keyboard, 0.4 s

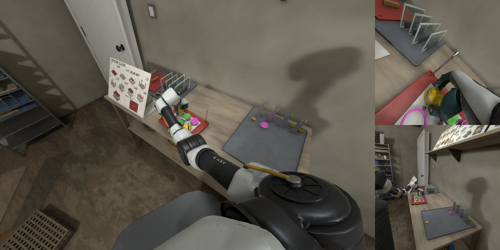R -45 584 629, 1 100 0, 44 0 90, 43, tips 16 18 125, 23 75 126, 7 76 126, -10 42 59, -22 40 54. Base. Camera 637, 1 76 65, 100 -1 0

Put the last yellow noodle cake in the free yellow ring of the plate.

> r1 w1 x15
